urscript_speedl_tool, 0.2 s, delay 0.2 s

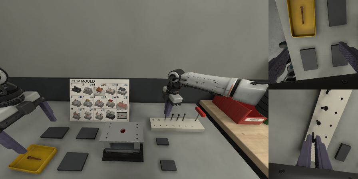R 209 429 416, 0 100 0, 15 0 -99, 9. L -400 349 231, 0 100 0, 3 0 100, 128. Base. Camera 526, 0 51 86, 100 0 0

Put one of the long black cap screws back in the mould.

speedl(in_tool([-0.001, 0.000, -0.058, 0.00, 0.00, 0.00]), a=5) # right
rq_move(255) # right
speedl(in_tool([0.000, 0.000, 0.000, 0.00, 0.00, 0.00]), a=5) # left
rq_move(0) # left
set_base([0.000, 0.000, 0.00])
